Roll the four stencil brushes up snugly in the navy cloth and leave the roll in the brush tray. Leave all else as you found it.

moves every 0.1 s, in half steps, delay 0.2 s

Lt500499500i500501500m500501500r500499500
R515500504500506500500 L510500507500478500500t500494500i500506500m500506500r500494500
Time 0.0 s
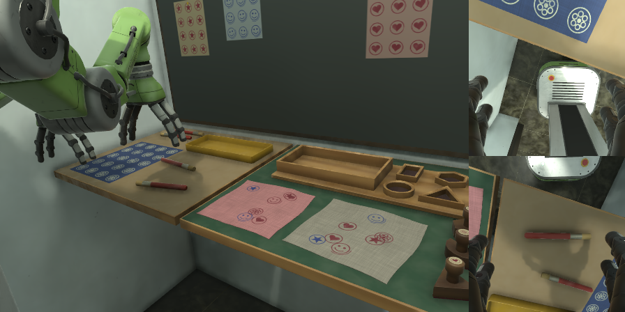C521 R447558453500600500406500535126t518426647i518574647m482574647r482426647e442520380 L381571472500600500594500466126t518574647i518426647m482426647r482574647e346525405

R541500513500512500500 L528500519500442500500t500488500i500512500m500512500r500488500
R575502525500522500500 L542500531500414500500t500489500i500512500m500512500r500488500
R603502537500532500500 L548500537500402500500t500491500i500511500m500511500r500489500
R623502538500536500500 L549500534500400500500t500494500i500511500m500511500r500489500
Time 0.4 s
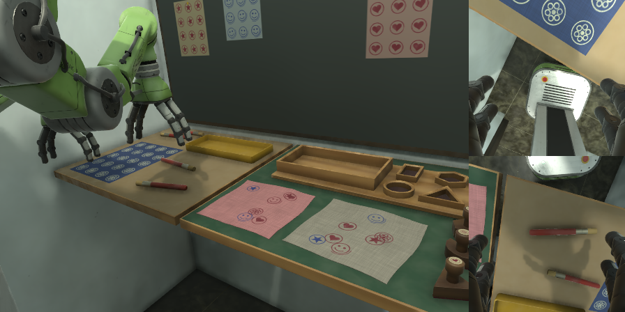C521 R455559456500600500409500542126t518426647i518574647m482574647r482426647e443520384 L385571475500600500600500500110t518563647i518437647m482437647r482563647e349527411

R634502532502538499500 L550500528500400500500t500495500i500511500m500511500r500489500
R637502520500538497500 L546500516502400499500t500495500i500511500m500511500r500489500e524510534
R636500508500538497500 L541498505503400500500t500493500i500511500m500511500r500489500e517502520
R636500494500536497500e531498527 L535498494502398499500t500492500i500511500m500511500r500489500e514504512
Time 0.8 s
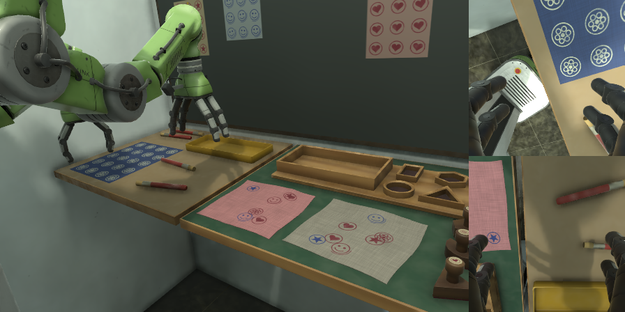C521 R481560463499600500424499565126t518426647i518574647m482574647r482426647e451519396 L396572482500600499575501566090t518556647i518450647m482450647r482550647e355531420

R635500480502536496500 L532500487500398500500t500491500i500512500m500512500r500488500e510504507
R633500466500536497500 L530502481500400500500t500491500i500512500m500512500r500488500
R630498454500536497500 L532502480500400500500t500491500i500512500m500512500r500488500e507502500
R621500438500534497500e531496502 L537502479500398497500t500492500i500512500m500512500r500488500e510500503
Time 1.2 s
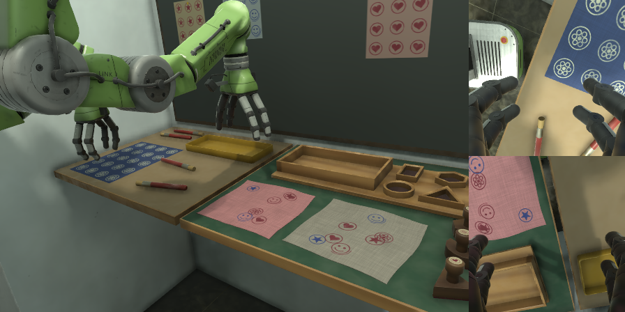C521 R509560460499600500443500582126t518426647i518574647m482574647r482426647e463518402 L403572480499600500512500599066t518545647i518463647m482463647r482537647e358532422

R613500424500534497500e526494491 L539502479499398498500t500490500i500511500m500511500r500489500e512502503
R605498410500536497500 L541502478500400500500t500488500i500506500m500506500r500494500
R597496402502536499500 L545502480500400500500t500488500i500504500m500504500r500496500e523506511
R584498391499536498500 L549504482500398500500t500497499i500503499m500503499r500497499
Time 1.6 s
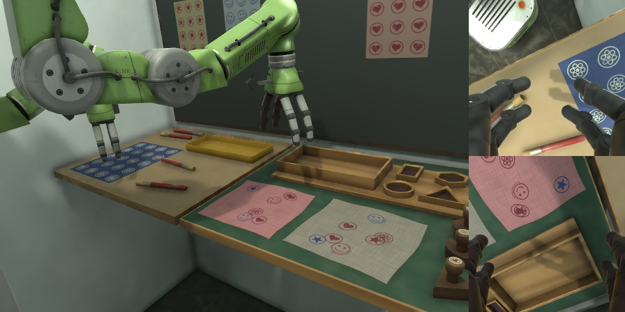C521 R534560445500600500465500594126t518426647i518574647m482574647r482426647e474516400 L411573476499600500444500583041t518533647i518476647m482476647r482524647e361532422

R571500383499534498500 L550504484499398498500t500493498i500513496m500513496r500487496e525504511
R558498378499534498500 L550502481500398497500t500496500i500501500m500501500r500499500
R549498372499534498500 L550504477502398499500
R539498369499534498500 L550504474502400499500t500500501i500497501m500497501r500503501e528504505
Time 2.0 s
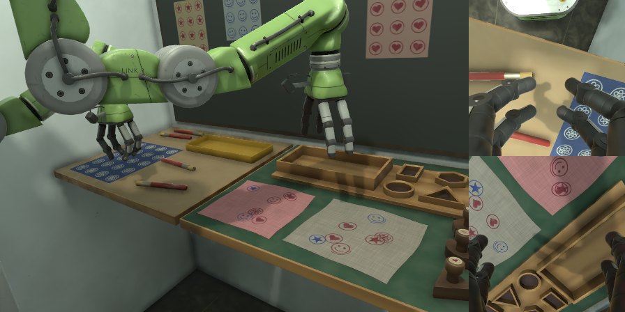C521 R550560422499600501489499599126t518426647i518574647m482574647r482426647e480515393 L422574472500600500403500524024t518524646i518484645m482484645r482516645e366534425

R532498366499534498500e515508455 L553504472499400498500t500499500i500497500m500497500r500503500e514494502
R525498367499534498500 L554504469499398498500i500498500m500498500r500502500
R520498370497532500500 L554506466499398498500
R515496391497526500500 L551504468502404499500t500499500
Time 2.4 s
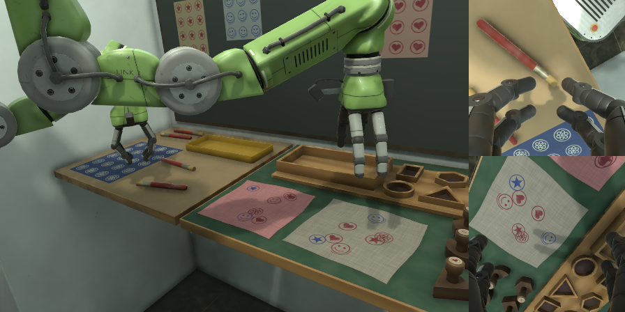C521 R557560395500600501514499599126t518426647i518574647m482574647r482426647e483517383 L433575467499600500411499454028t518523647i518479646m482479646r482521646e372534426

R509498420497520500500 L545504470500412497500
R504498453499512498500 L531502478500436497500
R499498478
L500498497500492500500
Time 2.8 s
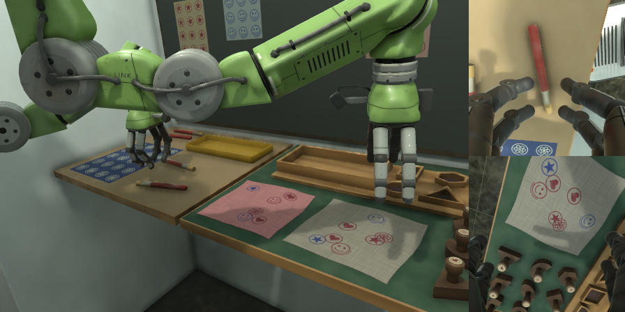C521 R560560377500600500529499596126t518426647i518574647m482574647r482426647e485517377 L443576461500600500453500412028t518522647i518478646m482478646r482522646e378536426

hold
hold
hold
hold
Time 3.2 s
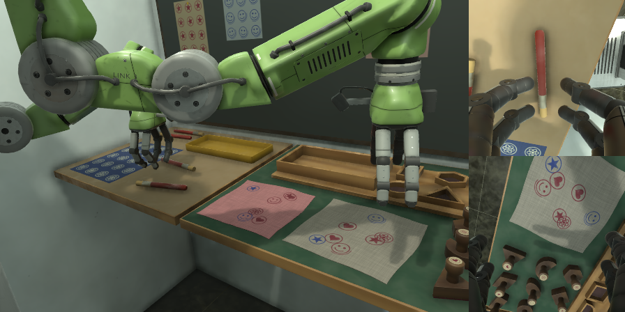C521 R560560376501600500529500596126t518426647i518574647m482574647r482426647e485517377 L444576461500600500456500410028t518522647i518478646m482478646r482522646e379536426

R497496500
L494498499
hold
L496498498
R496498498
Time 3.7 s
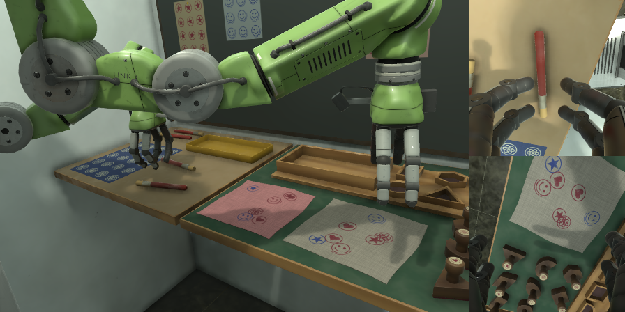C521 R560560376501600500529500596126t518426647i518574647m482574647r482426647e485517377 L443576461500600500456500410028t518522647i518478646m482478646r482522646e378536426

hold
L498504501
L501522504
L502540506499498498500
L503550508
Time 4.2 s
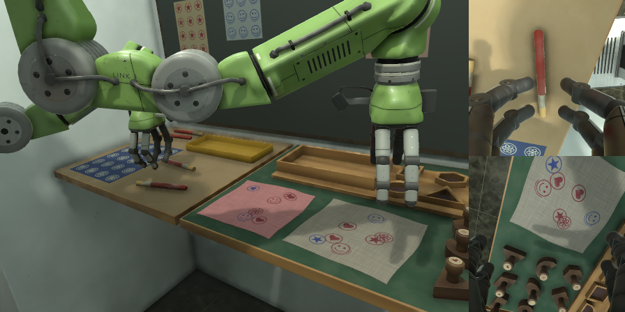C521 R560560376501600500529500596126t518426647i518574647m482574647r482426647e484517377 L444576461500600500456500410028t518522647i518478646m482478646r482522646e379537426

L501548509502498499500
L499540506502498499500
L498534501
L499528498
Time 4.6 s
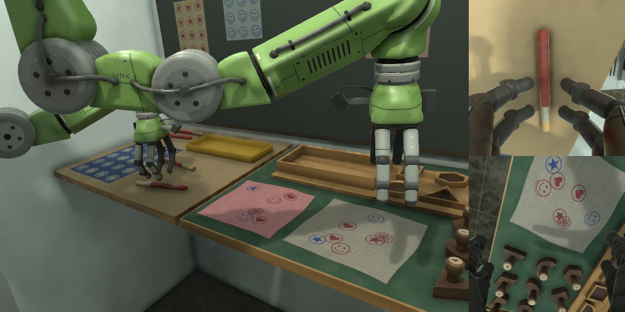C521 R560560376501600500529500596126t518426647i518574647m482574647r482426647e484517377 L444587463499600500458500409028t518522647i518478646m482478646r482522646e378540427

L499524498
L497514500
hold
hold
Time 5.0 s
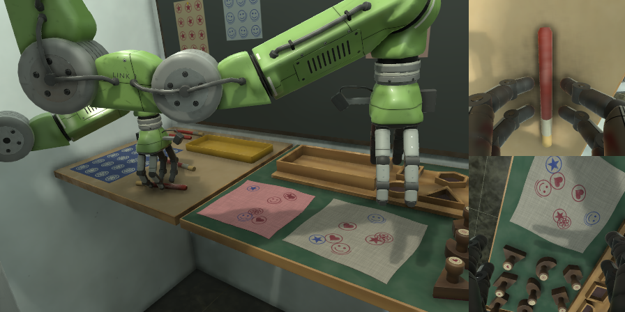C521 R560560376501600500529500596126t518426647i518574647m482574647r482426647e484517377 L445592463500600500458500409028t518522647i518478646m482478646r482522646e377542426

L499500498
L499504498
L497508500
hold
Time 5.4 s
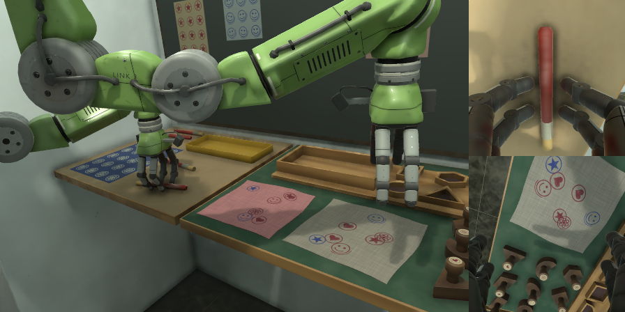C521 R560560376501600500529500596126t518426647i518574647m482574647r482426647e484517377 L445593463500600500458500409028t518522647i518478646m482478646r482522646e377542426

hold
L497508500
L497512500
Lr500500501
L496512498m500499501
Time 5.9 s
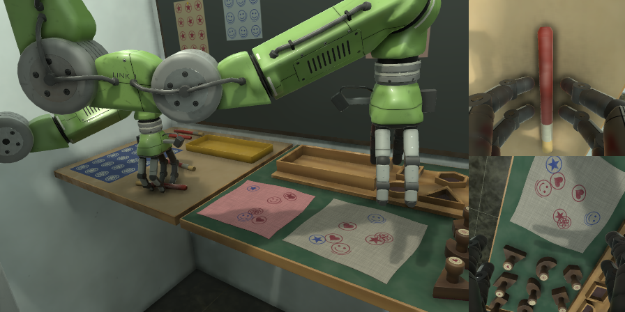C521 R560560376501600500529500596126t518426647i518574647m482574647r482426647e484517377 L445594463500600500458500409028t518522647i518478646m482478646r482522646e377542426

hold
hold
L496506498t500495500i500504500m500504500r500496500
L496500498
Lt500495500r500495500
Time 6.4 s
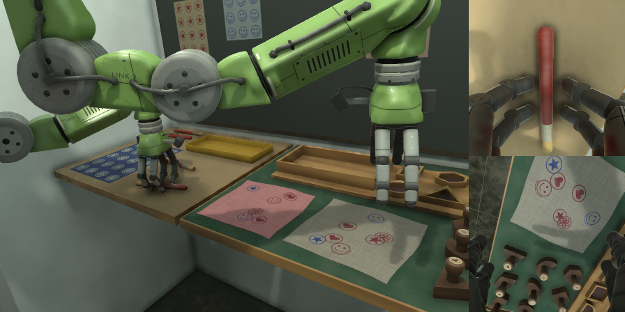C521 R560560376501600500529500596126t518426647i518574647m482574647r482426647e485517377 L445594463500600500458500409027t518521647i518479646m482478646r482522646e377542426

L497498500t500495500i500504500m500504500r500496500
Lt500495500i500504500m500504500r500496500
Lt500495500i500504500m500504500r500496500
Lt500495500i500504500m500504500r500496500
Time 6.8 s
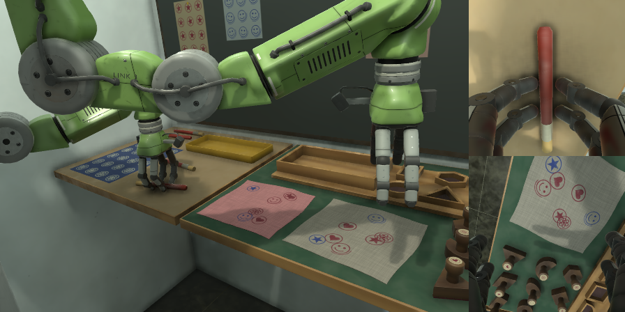C521 R560560376501600500529500596126t518426647i518574647m482574647r482426647e484517377 L445593463500600500458500409015t518515647i518484646m482483646r482517646e377542426

Lt500501500i500499500m500504500r500496500
L499496498t500498499i500502499m500501499r500499499
L497490500t500494497i500509497m500507497r500493497
L497468500t500489495i500515494m500513494r500487494
L495448503t500488495i500517493m500516493r500484493
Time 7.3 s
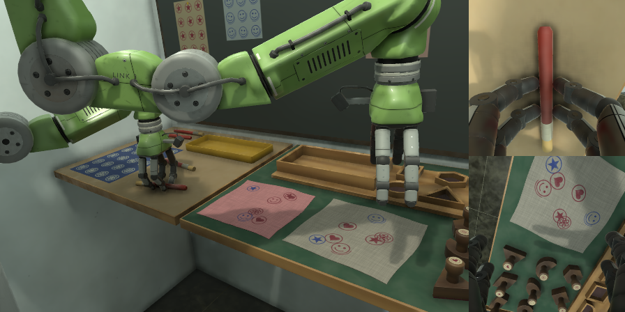C521 R560560376501600500529500596126t518426647i518574647m482574647r482426647e484517377 L445593463500600500458500409013t518513647i518484646m482485646r482515647e377542426

L484444526500502500500
L468454555500506500500m500515494r500485494
L455474579500508500500
L449490590498508501500
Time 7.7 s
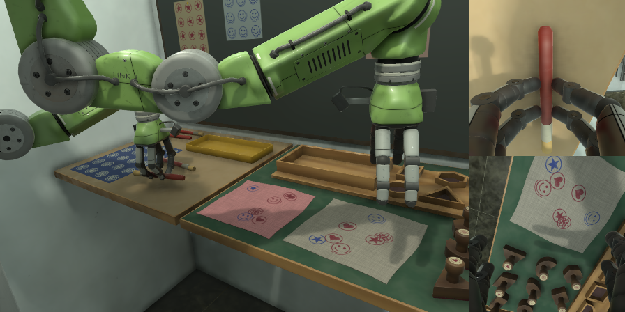C521 R560560376501600500529500596126t518426647i518574647m482574647r482426647e484517377 L443584466501600500457500410010t518511646i518486646m482487646r482513646e377539429

L445498596501510502500
L446498597501510502500
L445500596501510502500
L445498596502510499500
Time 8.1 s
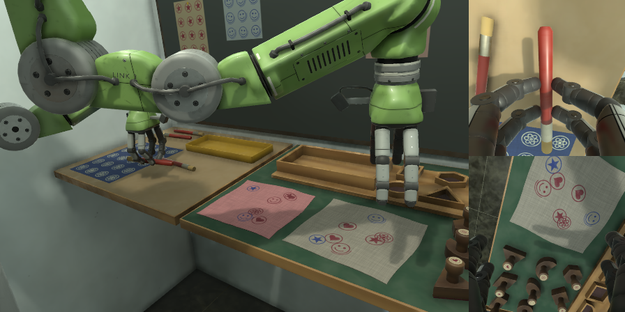C521 R560560376501600500529500596126t518426647i518574647m482574647r482426647e484517377 L432581485500600500451500413010t518511646i518486646m482487646r482513646e376537436

L446498593502510499500
L445498596503510500500
L445498596501510502500
L447498594501508502500
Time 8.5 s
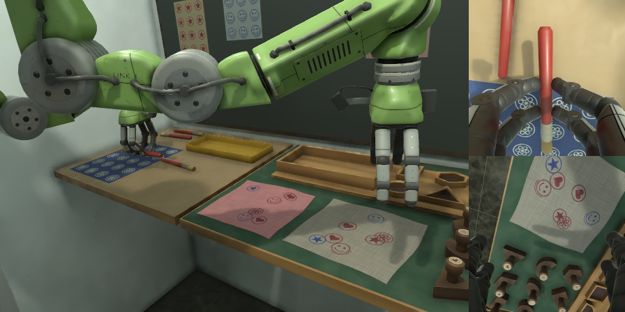C521 R560560376501600500529500596126t518426647i518574647m482574647r482426647e484517377 L422582505501600499445500417010t518511646i518486646m482487646r482513646e375534447

L447498594502508499500
L449502588502510499500
L460522565
L475542540503504500500
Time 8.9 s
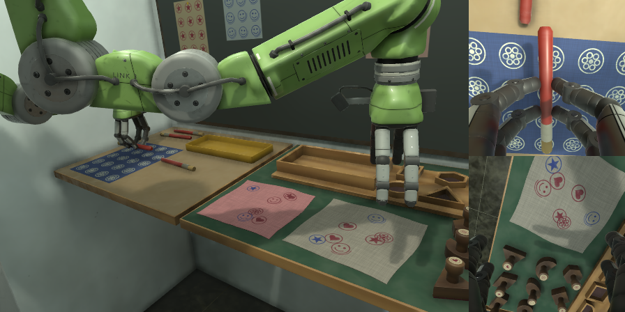C521 R560560376501600500529500596126t518426647i518574647m482574647r482426647e484517377 L411582525500600499439499420010t518511646i518486646m482487646r482513646e374527459

L487552516
L497546502
L500530497
hold
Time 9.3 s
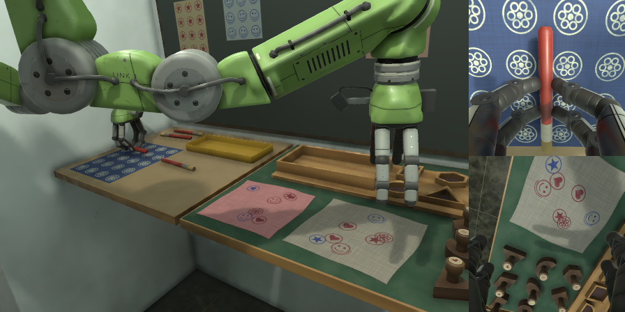C521 R560560376501600500529500596126t518426647i518574647m482574647r482426647e485517377 L406590533500600499437499422010t518511646i518486646m482487646r482513646e374526463

hold
hold
Lt500492497i500512495m500511496r500489496
L500498500t500497499i500504499m500504499r500496499
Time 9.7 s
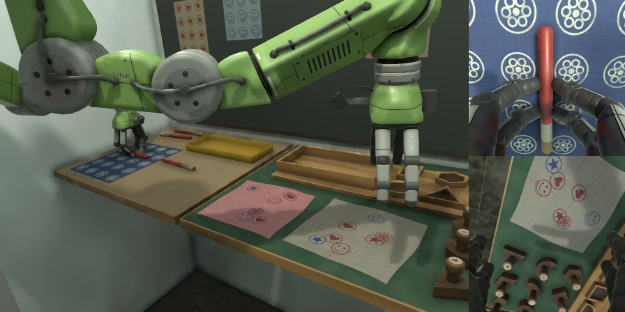C521 R560560376501600500529500596126t518426647i518574647m482574647r482426647e485517377 L406593533500600500437500422010t518511646i518486646m482487646r482513646e374527463

L500496500t500501500i500499500m500499500r500501500
L500492500t500501500i500499500m500499500r500501500
L497472500t500502500i500498500m500498500r500502500
L499452496t500502500i500498500m500498500r500502500
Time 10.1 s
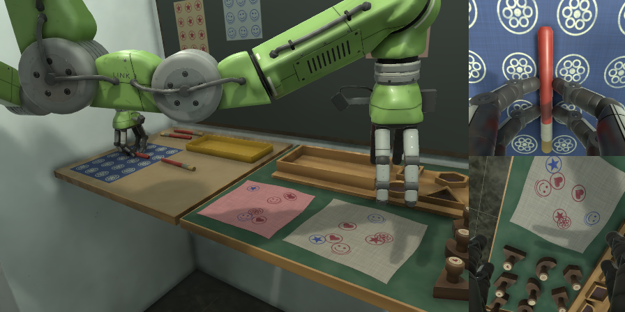C521 R560560376501600500529500596126t518426647i518574647m482574647r482426647e485517377 L407592533500600500437500422013t518513646i518484646m482485646r482515646e374527463

L511440485t500507500i500494500m500493500r500507500
L529442472500502500500t500507500i500495500m500494500r500506500
L554462454t500506500
L571484442498504501500
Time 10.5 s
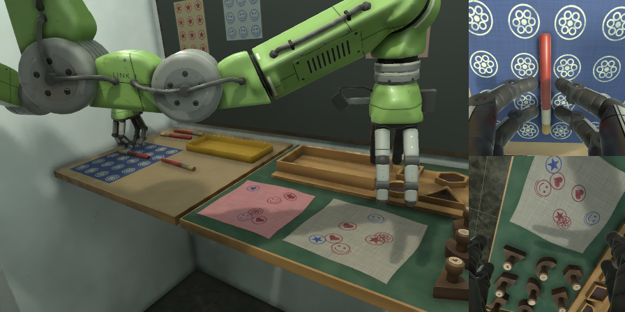C521 R560560376501600500529500596126t518426647i518574647m482574647r482426647e485517377 L410581530500600501437501423023t518519646i518480646m482480646r482519646e375526461

L578498434497504500500
L580498436499504498500
L580500436499504498500r500501500
L580500436500504500500
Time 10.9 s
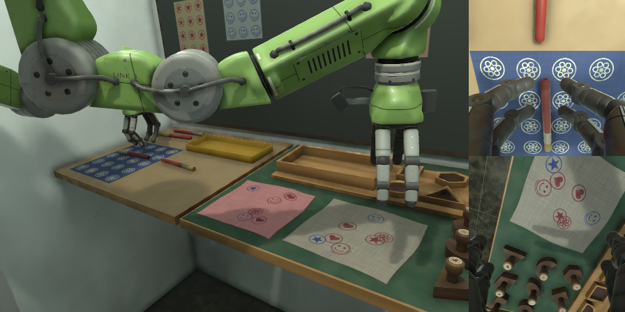C521 R560560376501600500529500596126t518426647i518574647m482574647r482426647e485517377 L426580518500600500435500424027t518522646i518478646m482479646r482521646e381527455

L578498437500504500500
L574498438499504498500
L560498450499504498500
L543498464
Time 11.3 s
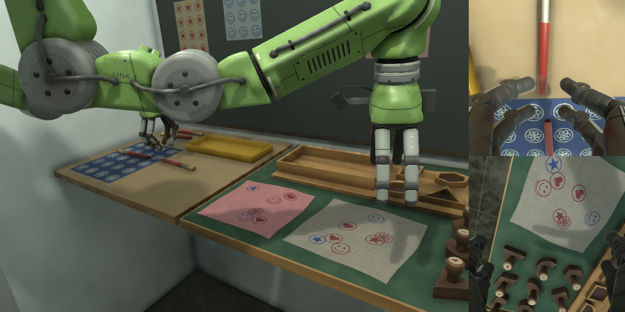C521 R560560376501600500529500596126t518426647i518574647m482574647r482426647e484517377 L442580505500600500433500426027t518522646i518478646m482479646r482522646e388527450

L520498480
hold
hold
L497498500
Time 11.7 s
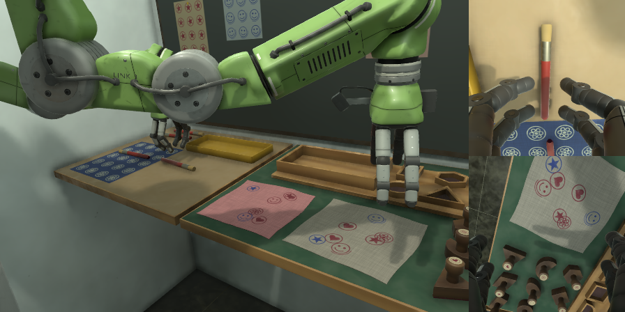C521 R560560376501600500529500596126t518426647i518574647m482574647r482426647e484517377 L448580500500600500432500427027t518522646i518478646m482479646r482522646e391526449

L498502501
L498522501
L498544501
L498550501
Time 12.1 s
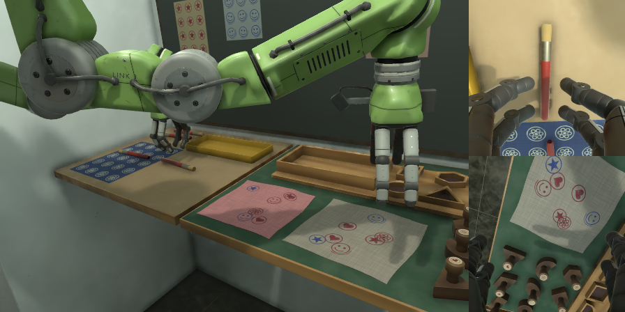C521 R560560376501600500529500596126t518426647i518574647m482574647r482426647e484517377 L448581501500600500432500427027t518522646i518478646m482478646r482522646e391526449

L498544501
L497536500
L496530498
L499516498
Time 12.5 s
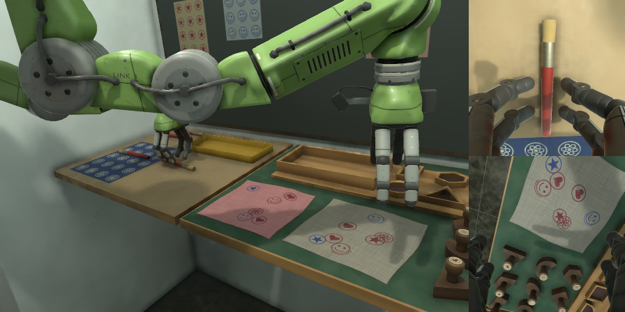C521 R560560376501600500529500596126t518426647i518574647m482574647r482426647e484517377 L449591501500600499432499427027t518522646i518478646m482478646r482522646e391528449

hold
hold
hold
Lt500495500i500504500m500504500r500496500
hold
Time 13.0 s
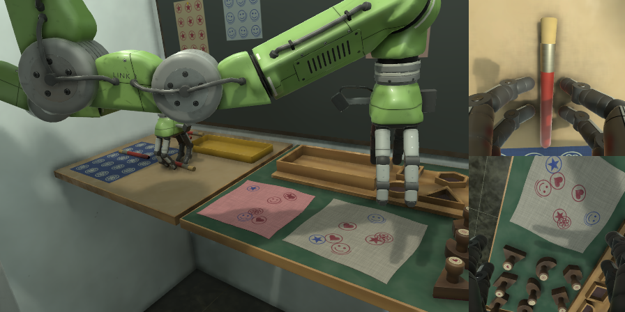C521 R560560376501600500529500596126t518426647i518574647m482574647r482426647e484517377 L449594501500600500432500427027t518522646i518478646m482478646r482522646e391528449

Lt500495500i500504500r500496500
Lt500495500i500504500m500504500r500496500
Lt500495500i500504500m500504500r500496500
Lt500495500i500504500m500504500r500496500
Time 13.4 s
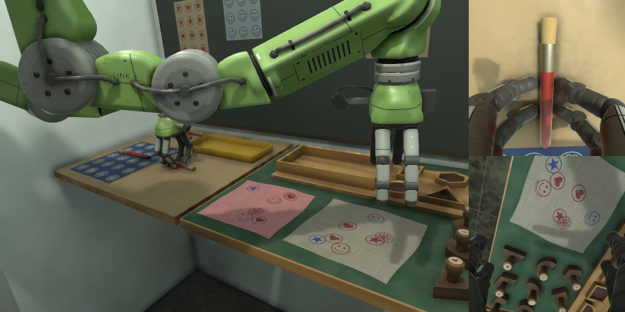C521 R560560376501600500529500596126t518426647i518574647m482574647r482426647e484517377 L449594501500600500432500427017t518516646i518483646m482483646r482518646e391528449

Lt501500500i500505500m500504500r500496500
Lt500501500i500499500m500499500r500496500
Li500499500r500499500
Lt500493498i500507498m500506498r500495498
Lt500489496i500514495m500513495r500489495
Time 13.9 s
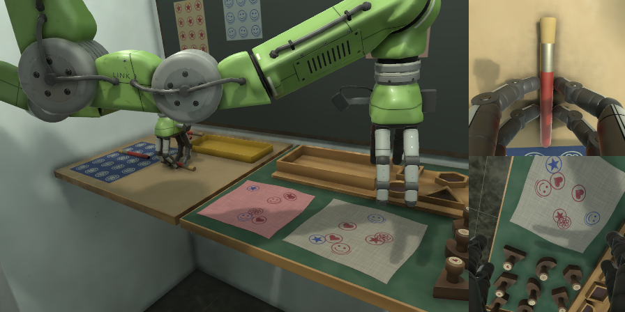C521 R560560376501600500529500596126t518426647i518574647m482574647r482426647e484517377 L449593501500600500432500427015t519515647i518484647m482484647r482514647e391528449

Lt500487495i500519493m500518493r500484493
L497498500
L497494500i500517493
L497478500m500515494
L497456500t500488495
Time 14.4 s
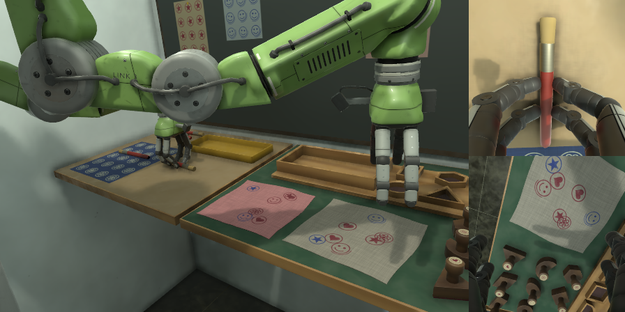C521 R560560376501600500529500596126t518426647i518574647m482574647r482426647e484517377 L449593501500600500432500427010t519512647i518486647m482487646r482513646e391528449

L487444509
L468448528500498500500
L450462550
L434482566498496501500
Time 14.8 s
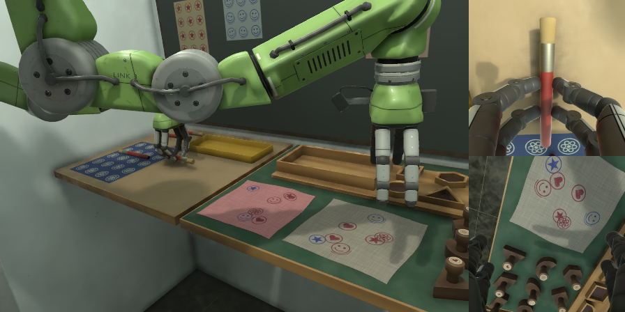C521 R560560376501600500529500596126t518426647i518574647m482574647r482426647e484517377 L447585502500600500432500427010t519512647i518486647m482487646r482513646e390527450

L429494575
L425500578500496500500
L427498577500496500500
L426498575501496502500
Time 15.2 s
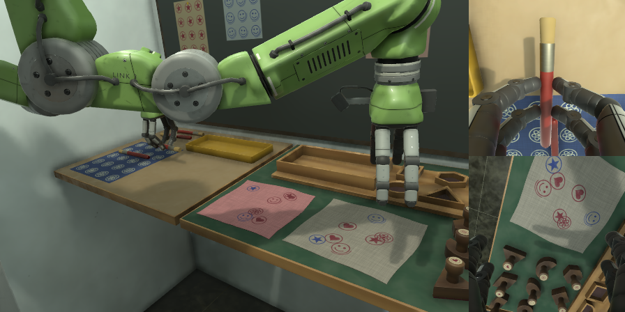C521 R560560376501600500529500596126t518426647i518574647m482574647r482426647e484517377 L434581517500600499434500425010t519512647i518486647m482487646r482513646e385525458

L426496575503496500500
L427500574503496500500
L439512563500496500500
L460534541
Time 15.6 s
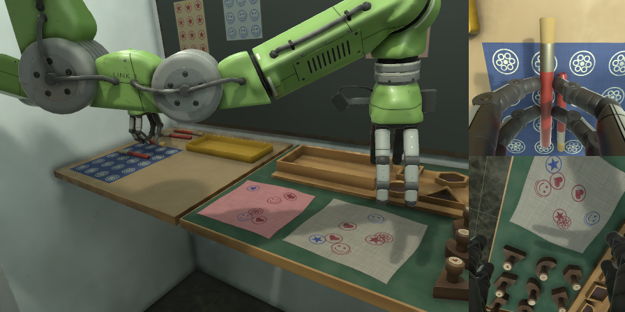C521 R560560376501600500529500596126t518426647i518574647m482574647r482426647e484517377 L419582532500600500436500423010t519512647i518486647m482487646r482513646e380520467

L478548518
L491550504
L497536500
L498518497
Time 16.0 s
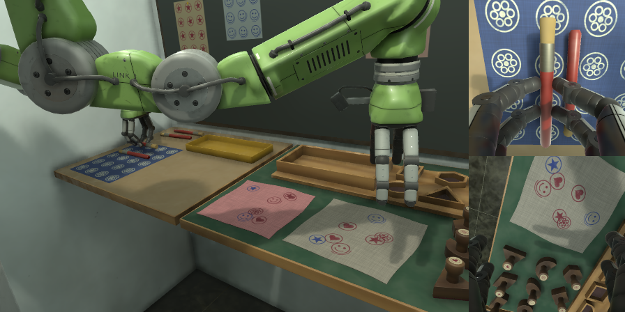C521 R560560376501600500529500596126t518426647i518574647m482574647r482426647e485517376 L412589540500600499437499422010t519512647i518486647m482487646r482513646e379517472

L499502498
L498500497502500499500
hold
hold
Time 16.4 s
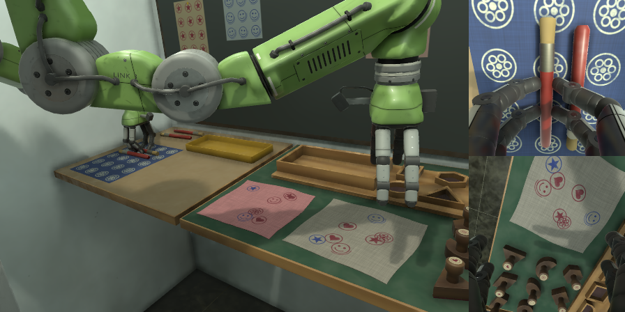C521 R560560376501600500529500596126t518426647i518574647m482574647r482426647e484517376 L412593540500600499437499422010t519512647i518486647m482487646r482513646e379517472

Lt500494497i500509496m500508497r500493497
L500496500t500499500i500501500m500501500r500499500
Lt500501500i500499500m500499500r500501500
L498492501t500502500i500498500m500498500r500501500
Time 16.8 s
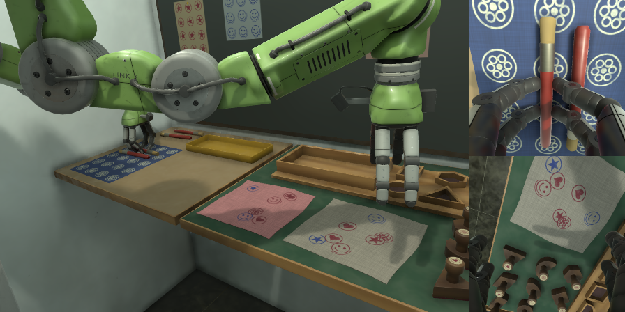C521 R560560376501600500529500596126t518426647i518574647m482574647r482426647e484517377 L412593540500600500437500422011t519513647i518486647m482486646r482513646e379517472

L496476498t500502500i500498500m500498500r500502500
L497454495t500503500i500498500m500497500r500503500
L497442482500498500500t500507500i500494500m500493500r500507500
L498440467m500495500
